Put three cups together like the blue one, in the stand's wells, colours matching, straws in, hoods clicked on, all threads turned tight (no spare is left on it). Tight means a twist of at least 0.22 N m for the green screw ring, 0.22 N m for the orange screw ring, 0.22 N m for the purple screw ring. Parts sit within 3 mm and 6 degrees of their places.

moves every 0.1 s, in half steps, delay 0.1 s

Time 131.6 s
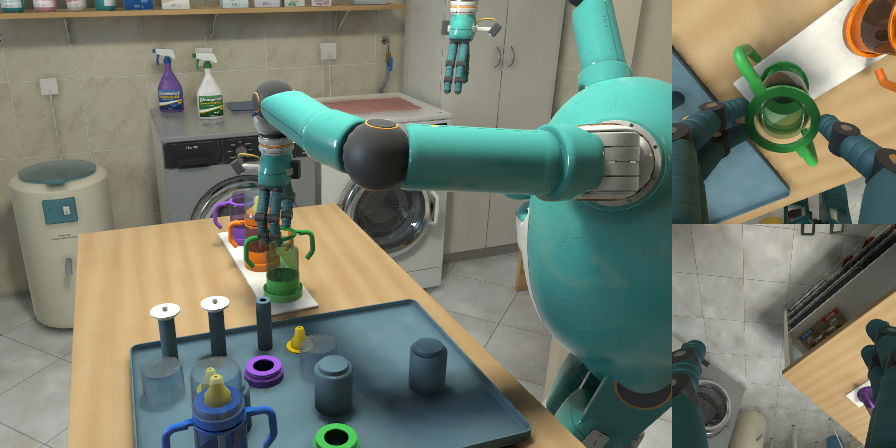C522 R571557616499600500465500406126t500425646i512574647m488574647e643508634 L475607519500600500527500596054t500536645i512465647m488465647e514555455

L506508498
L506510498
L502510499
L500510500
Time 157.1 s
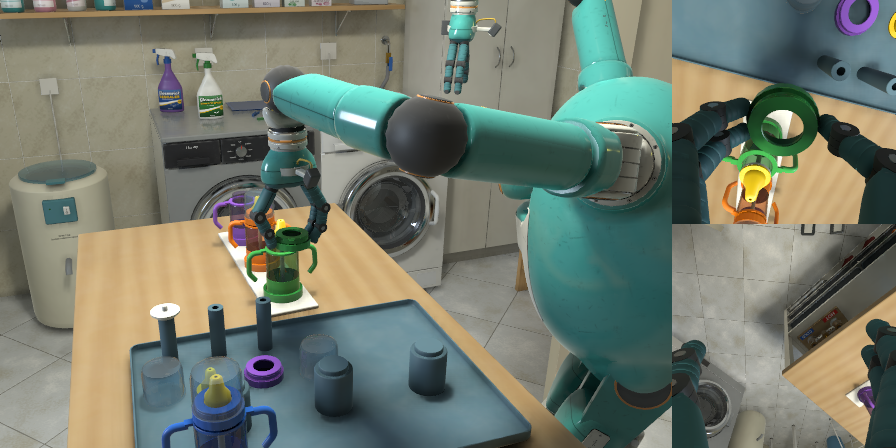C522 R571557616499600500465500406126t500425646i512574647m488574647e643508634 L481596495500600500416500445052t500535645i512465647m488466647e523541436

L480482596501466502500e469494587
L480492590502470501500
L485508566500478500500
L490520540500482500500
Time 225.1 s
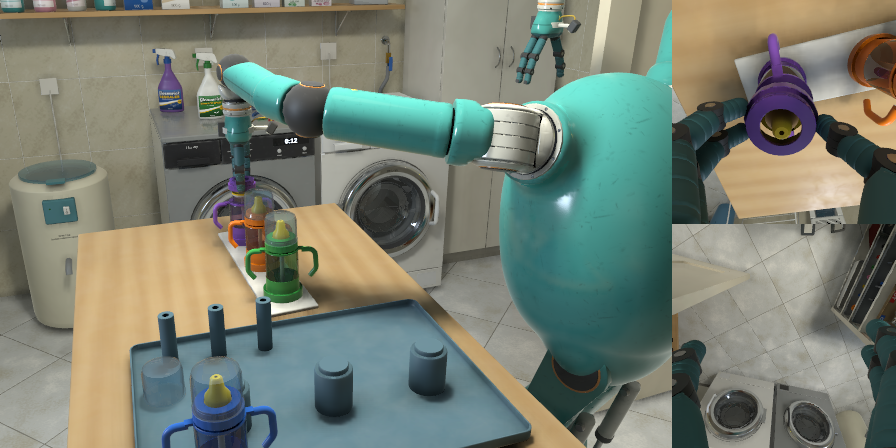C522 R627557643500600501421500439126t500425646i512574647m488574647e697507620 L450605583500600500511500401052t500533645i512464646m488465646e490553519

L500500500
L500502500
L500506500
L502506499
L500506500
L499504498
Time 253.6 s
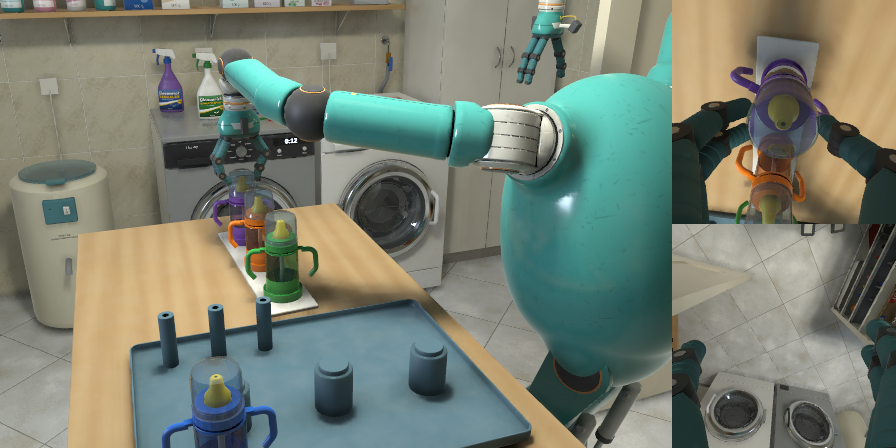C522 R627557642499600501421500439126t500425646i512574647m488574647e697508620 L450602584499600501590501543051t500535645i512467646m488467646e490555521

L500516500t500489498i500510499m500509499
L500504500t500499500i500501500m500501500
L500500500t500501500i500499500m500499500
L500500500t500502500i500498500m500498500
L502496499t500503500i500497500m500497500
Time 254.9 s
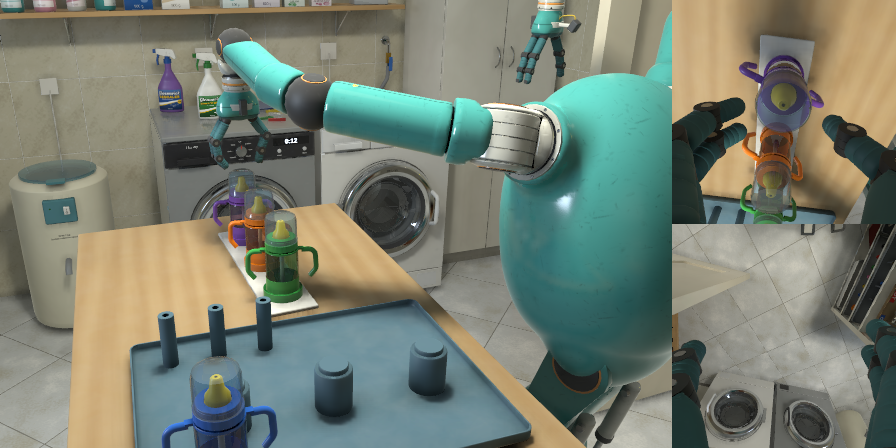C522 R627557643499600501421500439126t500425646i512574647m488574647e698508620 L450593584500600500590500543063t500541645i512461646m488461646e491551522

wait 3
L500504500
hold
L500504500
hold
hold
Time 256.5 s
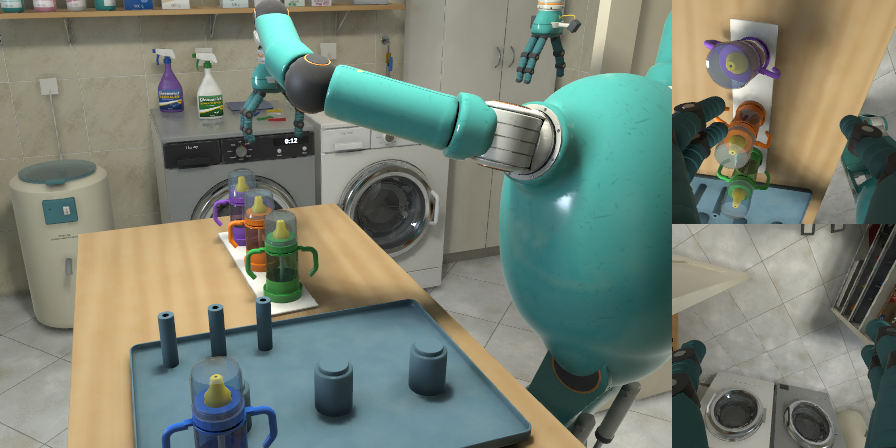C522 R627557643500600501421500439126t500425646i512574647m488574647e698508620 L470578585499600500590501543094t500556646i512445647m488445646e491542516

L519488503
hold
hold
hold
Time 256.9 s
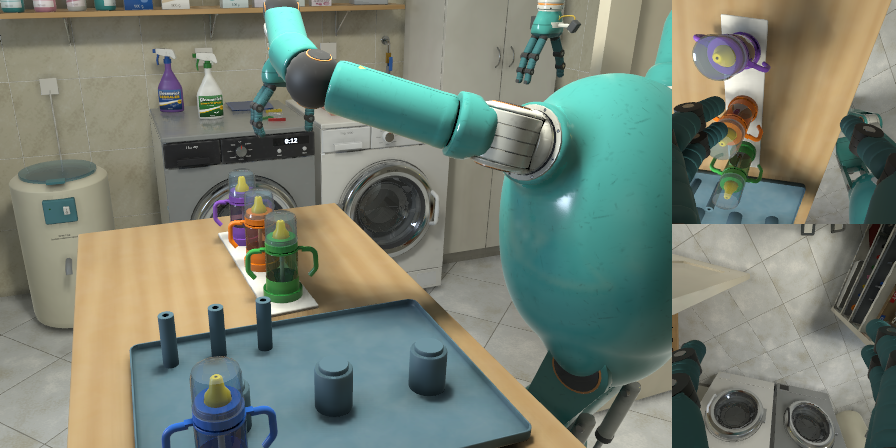C522 R627557643500600501421500439126t500425646i512574647m488574647e697508620 L474576586500600500590500543094t500556646i512445647m488445646e492540516

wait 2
L501498502
hold
L500500500
hold
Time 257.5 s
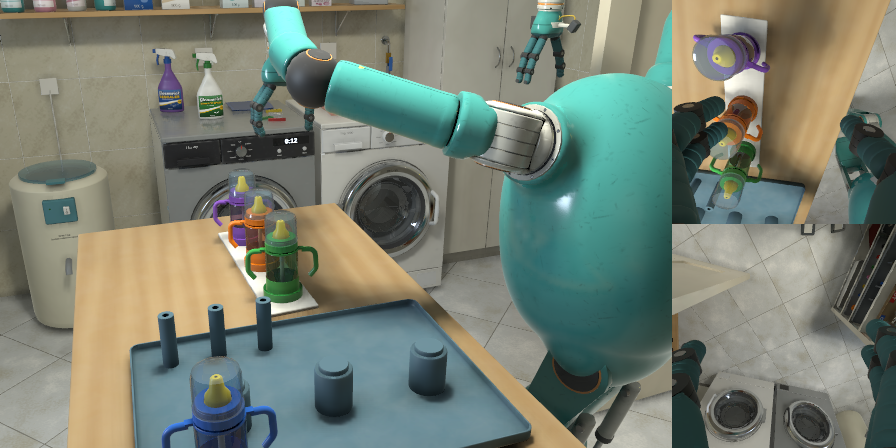C522 R627557643500600501421500439126t500425646i512574647m488574647e698508620 L474575586500600500590500543094t500556646i512445647m488445646e492540516

hold
hold
hold
hold
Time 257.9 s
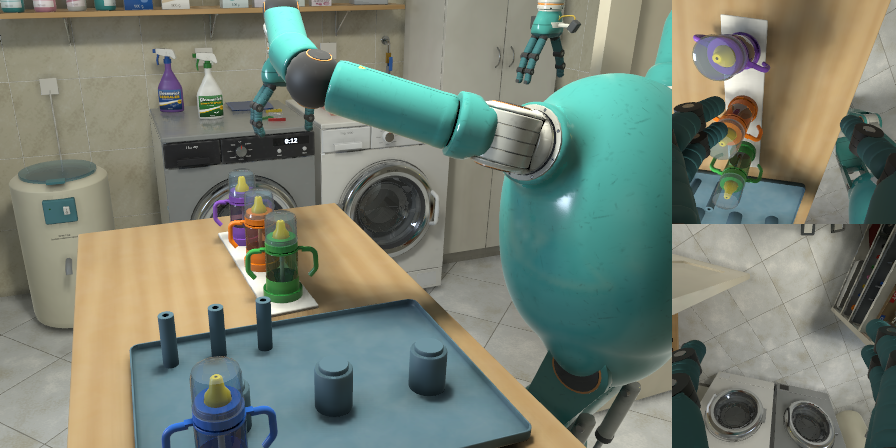C522 R627557643500600501421500439126t500425646i512574647m488574647e698508620 L474575586500600500590500543094t500556646i512445647m488445646e492540516

hold
hold
hold
hold
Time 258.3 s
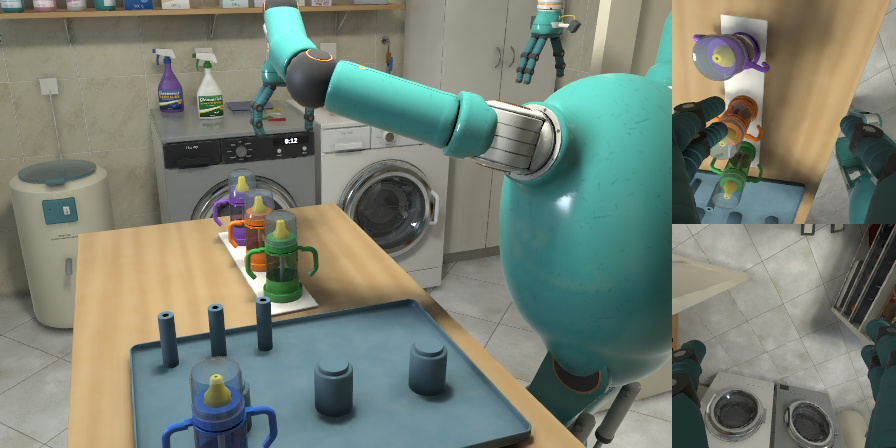C522 R627557643500600501421500439126t500425646i512574647m488574647e698508620 L474575586500600500590500543094t500556646i512445647m488445646e492540516

done
